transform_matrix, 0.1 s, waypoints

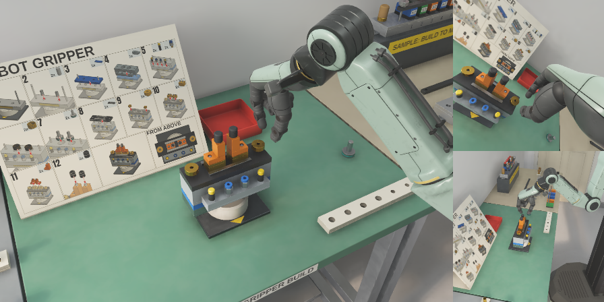R 540 29 1022, 0 0 -100, 95 -31 0, 12, tips 19 34 148, 21 78 150, 8 53 90, -14 48 80. Camera 150 548 1524, 52 -54 -66, -72 -69 -1
matrix: 0.312 0.950 0.003 0.540 0.950 -0.312 0.001 0.029 0.002 0.002 -1.000 1.022; gripper: 0.012; thumb: 0.019 0.034 0.148; index: 0.021 0.078 0.150; middle: 0.008 0.053 0.090; ring: -0.014 0.048 0.080

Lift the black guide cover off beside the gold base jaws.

matrix: 0.312 0.950 -0.002 0.553 0.950 -0.312 0.001 0.066 0.000 -0.003 -1.000 1.063; gripper: 0.011; thumb: 0.019 0.035 0.148; index: 0.020 0.078 0.150
